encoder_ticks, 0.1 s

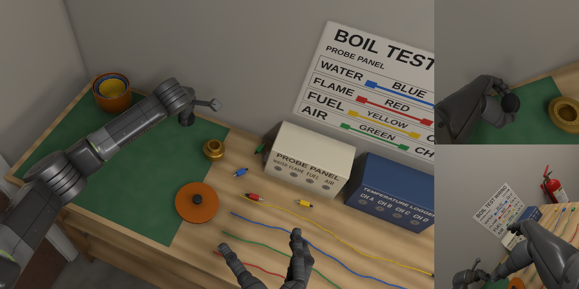R joints 42 3 -41 137 0 -90 113, 414 59 358, 43 89 -18, 90 -44 -3, 96, tips 15 -12 123, 21 106 124, 4 106 125, -13 107 122, -28 104 102. L joints 50 43 -27 67 23 -78 46, 596 513 78, 1 1 -100, -71 -70 -1, 40, tips 15 -19 124, 25 -74 125, 5 -74 125, -10 -41 57, -22 -41 52. Torso joints 329. Base. Camera 218 -16 887, 40 40 -82, 78 -62 7
2529,2082,1581,3611,2045,1025,3335,96,15,-12,123,21,106,124,4,106,125,-13,107,122,-28,104,102,2620,2539,1745,2806,2309,1163,2566,40,15,-19,124,25,-74,125,5,-74,125,-10,-41,57,-22,-41,52,329,0,0,2048

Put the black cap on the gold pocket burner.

2529,2082,1581,3611,2045,1025,3335,96,15,-12,123,21,106,124,4,106,125,-13,107,122,-28,104,102,2658,2500,1731,2810,2243,1070,2667,25,19,-58,110,22,-53,119,5,-54,118,-11,-42,56,-22,-42,51,329,0,0,2048
